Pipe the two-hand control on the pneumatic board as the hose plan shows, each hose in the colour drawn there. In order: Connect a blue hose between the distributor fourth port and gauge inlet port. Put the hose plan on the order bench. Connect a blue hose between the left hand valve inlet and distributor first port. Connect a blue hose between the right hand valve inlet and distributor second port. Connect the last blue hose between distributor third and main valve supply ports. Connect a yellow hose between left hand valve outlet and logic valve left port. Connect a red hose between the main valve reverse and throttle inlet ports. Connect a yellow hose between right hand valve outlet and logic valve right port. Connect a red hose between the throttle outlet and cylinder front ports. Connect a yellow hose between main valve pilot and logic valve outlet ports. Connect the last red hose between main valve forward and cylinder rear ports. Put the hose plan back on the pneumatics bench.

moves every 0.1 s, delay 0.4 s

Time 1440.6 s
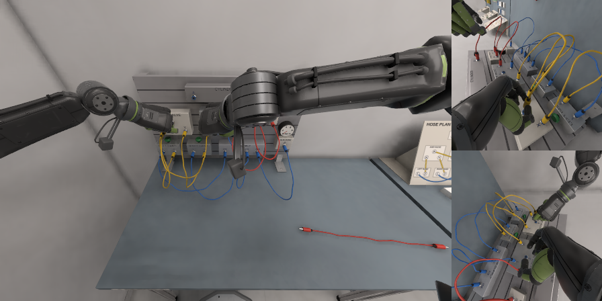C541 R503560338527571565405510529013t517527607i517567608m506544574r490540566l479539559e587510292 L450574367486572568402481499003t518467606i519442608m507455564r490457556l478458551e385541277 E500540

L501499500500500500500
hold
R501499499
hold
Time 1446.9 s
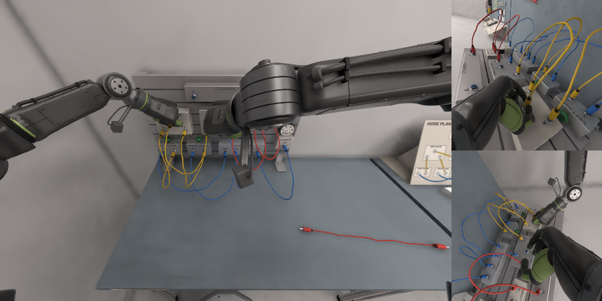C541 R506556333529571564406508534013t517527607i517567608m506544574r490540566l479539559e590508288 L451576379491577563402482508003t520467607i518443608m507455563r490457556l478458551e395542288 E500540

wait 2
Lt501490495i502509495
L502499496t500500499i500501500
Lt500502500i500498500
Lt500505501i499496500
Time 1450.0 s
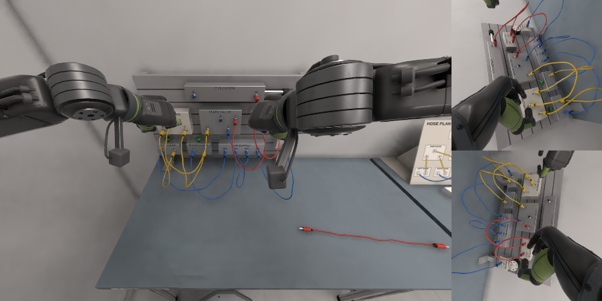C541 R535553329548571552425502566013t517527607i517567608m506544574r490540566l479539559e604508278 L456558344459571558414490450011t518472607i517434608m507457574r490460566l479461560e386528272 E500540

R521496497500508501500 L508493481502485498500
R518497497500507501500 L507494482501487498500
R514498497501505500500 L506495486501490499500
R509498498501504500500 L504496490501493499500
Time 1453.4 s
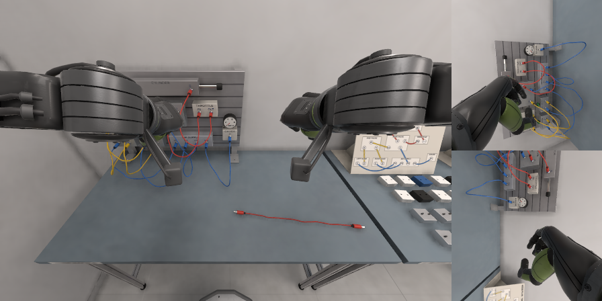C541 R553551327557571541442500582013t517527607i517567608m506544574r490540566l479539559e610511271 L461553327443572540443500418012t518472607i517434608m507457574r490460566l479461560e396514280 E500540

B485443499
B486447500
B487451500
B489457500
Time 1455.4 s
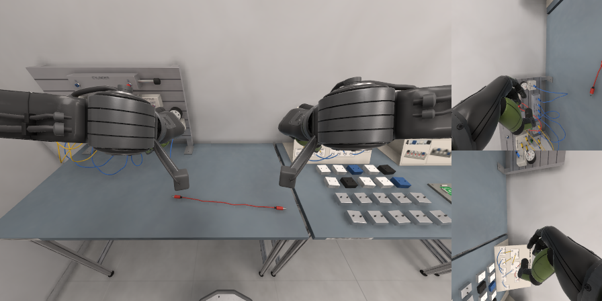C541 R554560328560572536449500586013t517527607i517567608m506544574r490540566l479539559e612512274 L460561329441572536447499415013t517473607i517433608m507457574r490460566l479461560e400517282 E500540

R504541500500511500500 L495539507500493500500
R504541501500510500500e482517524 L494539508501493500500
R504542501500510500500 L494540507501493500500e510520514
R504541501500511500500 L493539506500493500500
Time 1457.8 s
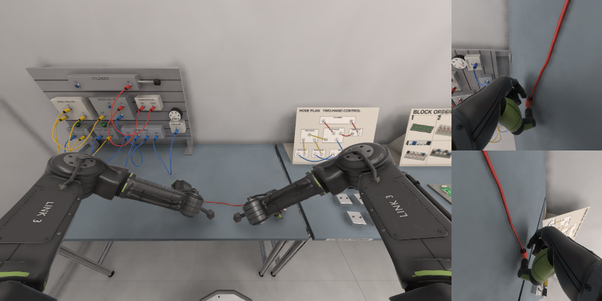C541 R561646329570571493510500599013t517527607i517567608m506544574r490540566l479539559e583561307 L448646343431572508487499401013t517473607i517433608m507457574r490460566l479461560e418565304 E500540

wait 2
L501499499500499500500
hold
L501499499
L501500500
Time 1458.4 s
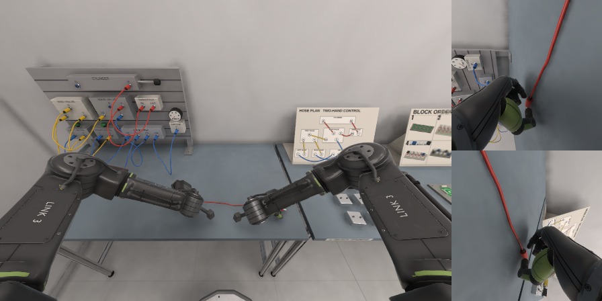C541 R561646329570571493510500599013t517527607i517567608m506544574r490540566l479539559e583561307 L448646343431572508487499401013t517473607i517433608m507457574r490460566l479461560e418565304 E500540

L501501500
L500502499
L500502499
L500502499
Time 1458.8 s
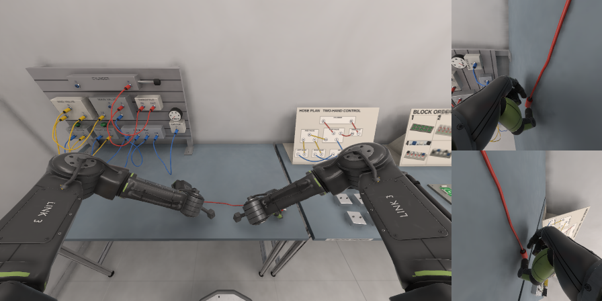C541 R561646329570571493510500599013t517527607i517567608m506544574r490540566l479539559e583561307 L448646343431572507488499401013t517473607i517433608m507457574r490460566l479461560e418565304 E500540

L500501499
hold
L500499499
hold
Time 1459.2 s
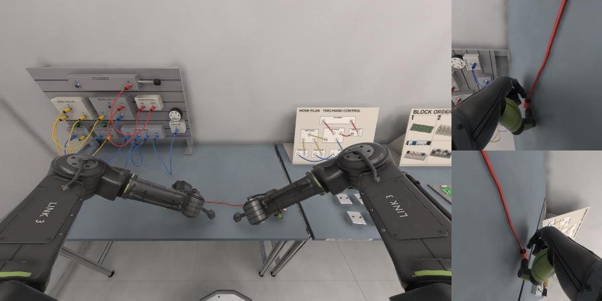C541 R561646329570571493510500599013t517527607i517567608m506544574r490540566l479539559e583561307 L448647343431572507488499401013t517473607i517433608m507457574r490460566l479461560e419566304 E500540

Li500501500
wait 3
Lt500495500i500505500
hold
L500500499i501505500
Li501505500
Li501505500
Lt500498500i500505500
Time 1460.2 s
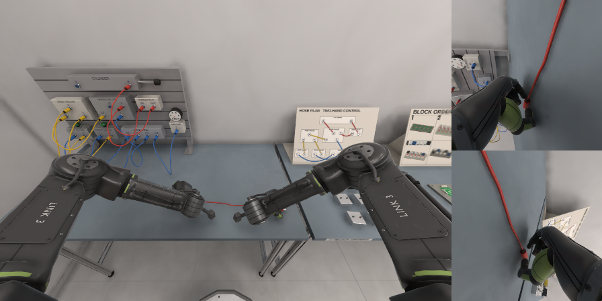C541 R561646329570571493510500599013t517527607i517567608m506544574r490540566l479539559e583561307 L448647343431572507488499401012t517473606i517434608m507457574r490460566l479461560e419566304 E500540

Lt500497500i500505500
Lt500499499i500502499
Lt501497497i501504497m500500498r500500498l500500498
L499500498t501494496i501507496m500500497r500500497l501500497
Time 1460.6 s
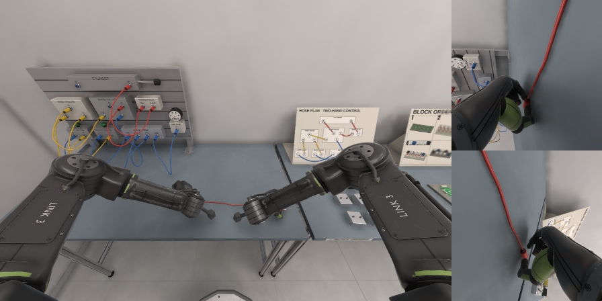C541 R561646329570571493510500599013t517527607i517567608m506544574r490540566l479539559e583561307 L448647343431572508488499401005t517468607i518440608m507457574r490460566l479461560e419566304 E500540

Lm500500497
Lt501493497i502508496m500500497r500500497l501499497
Lm500500497r500500497
Lm500500497l500500498
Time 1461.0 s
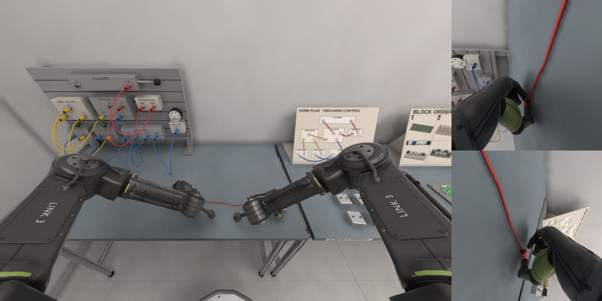C541 R561646329570571493510500599013t517527607i517567608m506544574r490540566l479539559e583561307 L448647343431572508488499401003t517467606i518442608m507457574r490460566l479461560e419566304 E500540

Lt500493497i501508496m500500497r500500497l500500498
hold
R501501498 Lm500500497r500499497l500499498
R501502497
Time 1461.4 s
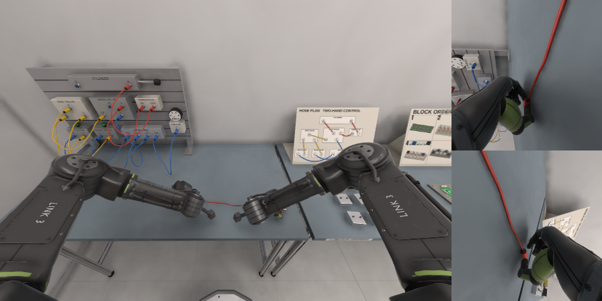C541 R561646329570571493510500599013t517527607i517567608m506544574r490540566l479539559e583561307 L448647343431572508488499401002t518466606i519442608m507456571r490460562l479460556e419566304 E500540

R501502498 Lm500500497r500499498l500499498
R500502499
R500502499
R499502499 Lm500499498r500499499l500499499
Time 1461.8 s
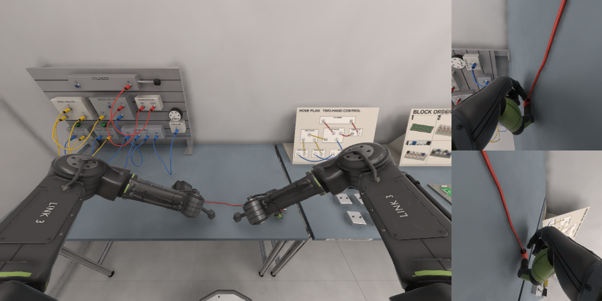C541 R561646329570571493510500599013t517527607i517567608m506544574r490540566l479539559e583561307 L448647343431572508488499401002t518466606i519442608m507456567r490460559l479460554e419566304 E500540

R500503499
R500502499
R500499499 L500499499r499499499
hold
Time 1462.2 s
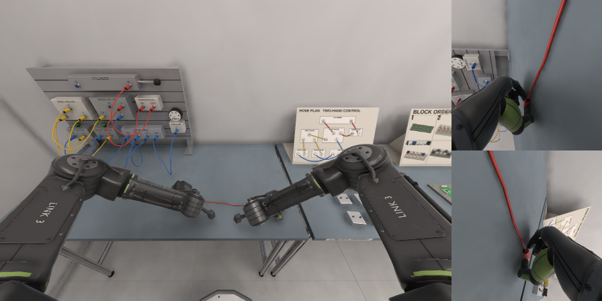C541 R561647329570571493510500599013t517527607i517567608m506544574r490540566l479539559e583562307 L448647343431572508488499401002t518466606i519442608m507456564r490459557l478459552e419566304 E500540

hold
hold
hold
hold
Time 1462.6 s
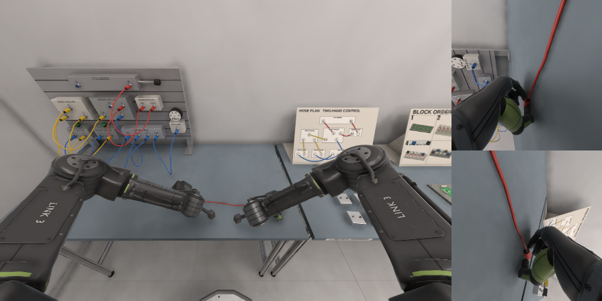C541 R561648329570571493510500599013t517527606i517567608m506544574r490540566l479539559e583562308 L448647343431572508488499401002t518466606i519442608m507455562r490458556l478458551e419566304 E500540

Rt501505500i501495500 Lt500497499i500505498r500499500
Lt500498499i500504498m500500501
Ri500495500 Lm500500502r500500501l501501501
Rt500502500i500495500
Ri500495500 Lr500501502
R500500499t500501500i501495500
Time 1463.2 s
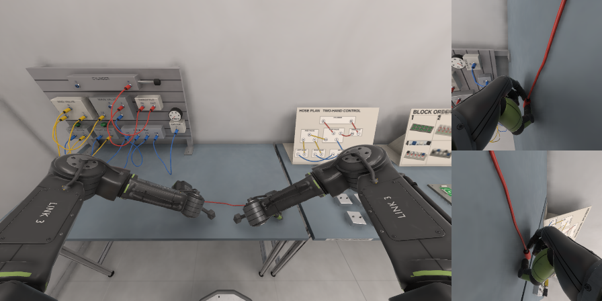C541 R561648329570571493510500599012t517528606i517566608m506544574r490540566l479539559e583562307 L448647343431572507488499401003t518466606i518442608m507455562r490457556l478458551e419566304 E500540

Rt500503500i501495500
Rt500500499i500499500
Rt500502498i500497498m500500499r500500499
R500499498t501505497i501494496m500500497r500500497l500500497 L500498499i501505498m500500501
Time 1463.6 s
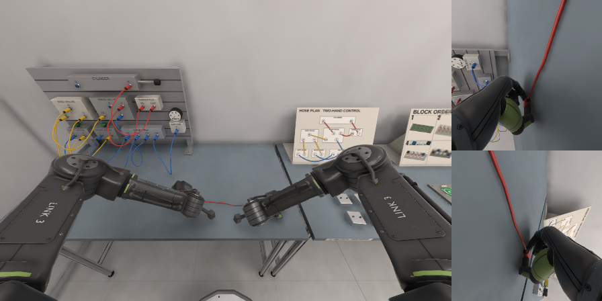C541 R561648329570571493510500599005t517532606i518560608m506544574r490540566l479539559e583562307 L448647343431572507488499401003t517466606i518442608m507455564r490458557l479459552e419566304 E500540

R500496498t501509496i502491495 L501494499r500499499
R499492499t501505498i501494497m500500497r500500497 L501490499m500500499
R499489500t500503499i501495498m500500497r500500497l501500498 L501489499t500497498i501505497m500500499
R499490500m500500497l501501498 L501491499
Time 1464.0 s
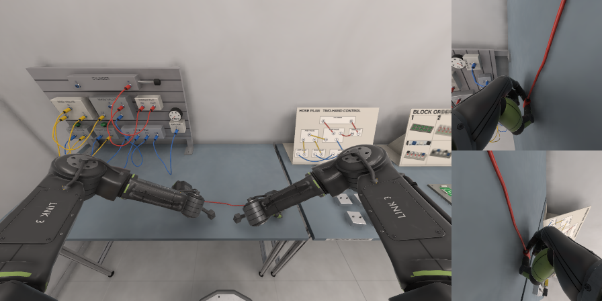C541 R561647329570571493510500599004t517532606i518559608m506544574r490540566l479539559e583562307 L448647343431572508488499401003t517466606i518442608m507455564r490458558l479459552e419566304 E500540

Rm500500497r500500497l500501498
R500498499m500500497r500500497l500500498
hold
Rm500500497r499501498l500501498
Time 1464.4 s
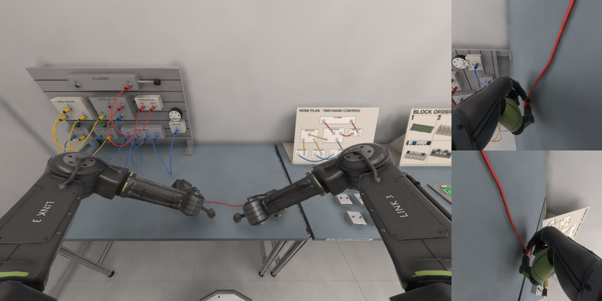C541 R561645329570571493510500599002t518534606i518558608m506544570r490540562l479539556e583561307 L449644343431572508488499401003t517467606i518442608m507455564r490457557l479459552e418565304 E500540

R500496499 L501496499
R499489499501498500500 L502489499500501500500
R499479499501496500500m500501499r500501499 L503481498500503500500
R499470499500494500500 L504475497500504500500
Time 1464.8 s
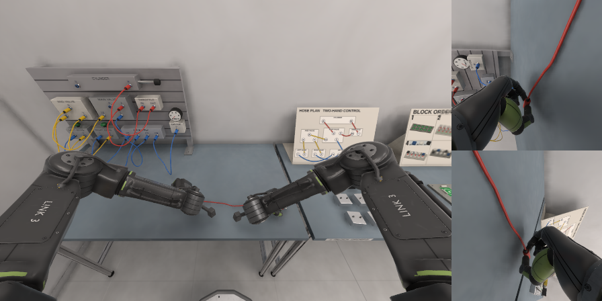C541 R561644329570571493510500599002t518533606i519558608m506544567r491540559l479540554e583560307 L449643343431572508488499401003t517467606i518442608m507455564r490457557l479459552e418564304 E500540

R497464499500492500500e509471497 L505469496500505500500e494479499
R495461498500489500500 L506465495500506500500
R493460498500487500500 L507463494500508500500
R492459498500485500500e511467491 L508464493500510500500e491475494
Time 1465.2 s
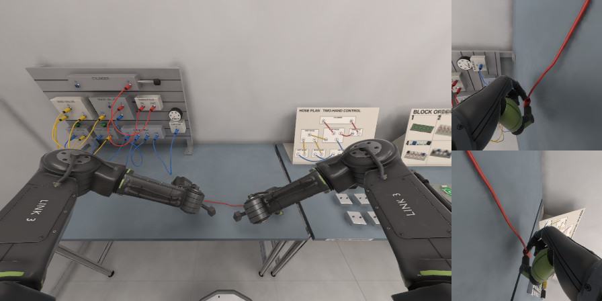C541 R561640329570571495507500600002t518534606i519558608m506544564r490541558l479541552e585557307 L449640343431572509486499401003t517467606i518442608m507455564r490457557l479459552e417562303 E500540

R491459498500484500500 L508463493500511500500
R491460498500485500500 L508463494500511500500
R490460498500485500500e513470484 L509464494500511500500
R491460498500484500500 L509464493500511500500
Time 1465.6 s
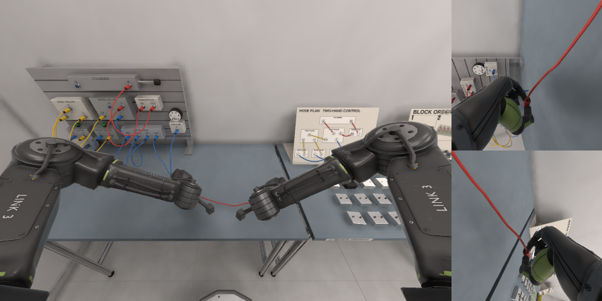C541 R559624329570572506492500600003t518534606i519558608m506545564r490542557l479541552e589545305 L452626342432572515477499403003t517467606i518442608m507455564r490457557l479459552e413553302 E500540

R491460498500484500500 L508463493500511500500e489475488
R491461498500485499500 L508463493500512500500
R490462498499485499500 L509463493500512501500
R489466496498485498500e514480476 L508464492499512501500
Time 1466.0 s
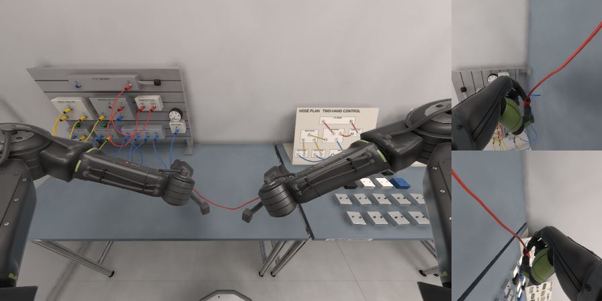C541 R554607330566572522469500595003t518534606i519558608m506545564r490542557l479541552e595531299 L456611340436572527461499408003t517467606i518442608m507455564r490457557l479459552e409543299 E500540

R489468496498485497500t500504498r500501499 L508463491498512502500e489479482
R488469495497485496500t500503499l500500499 L507464490498512502500
R487468495497485496500 L508464490498513503500
R486469496497485497500 L508464490497513503500e491481481
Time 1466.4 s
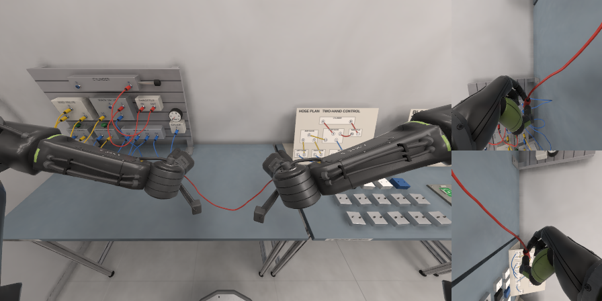C541 R551593330561571535450500587003t518534606i519558608m506545564r490542557l479541552e602521290 L459597338440572536447499415003t517467606i518442608m507455564r490457557l479459552e404533293 E500540

R487469496497485497500t501504498 L508464490497513503500
R488469496497485497500t501505498i501494497m500500499 L508464490498513503500t500497499r500500499
R488468495497484497500t500506497i501493496e506491484 L508465490498513503500
R488468495497485497500t500507497i501492496 L508465490497513503500
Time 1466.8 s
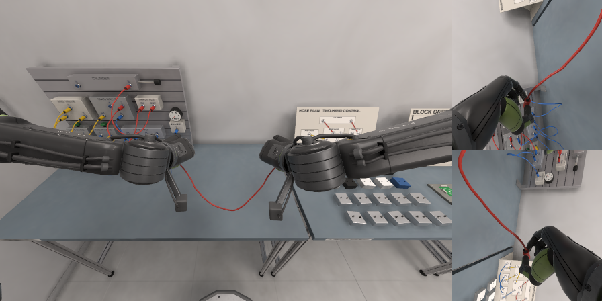C541 R545577329555570547430507571003t518534606i519558608m506545564r490542557l478541551e606513281 L464579334446571546431495428003t517466606i518442608m507455564r490457557l479459552e399524286 E500540

R488468496498486497500t500508496i501491495 L508465490497513503500
R489472496498486497500t501509496i502491495 L507468491498512503500
R490476496498488497500 L505473493498510502500
R493482497498491498500 L504480495498507502500
